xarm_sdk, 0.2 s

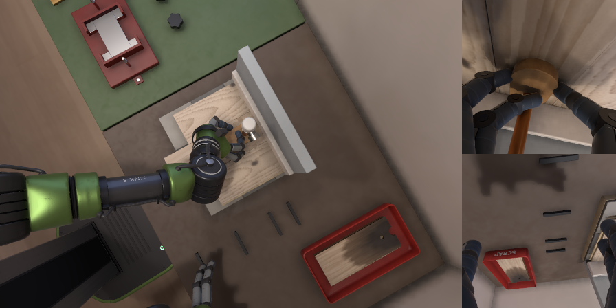R 428 -226 983, 35 1 -94, 5 100 3, 126, tips 0 -75 145, 12 74 146, -12 74 146. L 646 77 884, 51 -4 -86, -10 99 -10, 26, tips 0 24 145, 12 -35 146, -12 -3 139. Base. Camera 586 7 1708, 3 4 -100, 85 -52 1
right.set_servo_cartesian([428.0, -225.5, 982.6, 178.0, 20.3, 176.6])
right.set_gripper_position(850)
right.move_thumb(0.0, -74.9, 145.1)
right.move_index(11.5, 74.0, 146.1)
right.move_middle(-11.5, 74.0, 146.2)
left.set_servo_cartesian([645.9, 76.8, 884.4, -173.0, 30.2, -171.0])
left.set_gripper_position(177)
left.move_thumb(0.0, 24.2, 144.8)
left.move_index(11.5, -35.3, 145.6)
left.move_middle(-11.5, -2.9, 139.4)
base.move(0.0, 0.0, 0.0)

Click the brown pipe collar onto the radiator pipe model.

right.set_servo_cartesian([428.5, -225.5, 982.6, 178.1, 20.3, 176.6])
right.set_gripper_position(847)
right.move_thumb(0.0, -74.8, 145.2)
right.move_index(11.5, 73.9, 146.2)
right.move_middle(-11.5, 73.9, 146.3)
left.set_servo_cartesian([647.6, 77.0, 884.2, -173.2, 30.1, -171.1])
left.set_gripper_position(179)
left.move_thumb(0.0, 25.8, 144.8)
left.move_index(11.5, -36.8, 145.5)
left.move_middle(-11.5, -4.4, 139.4)
base.move(0.1, 0.1, 0.0)
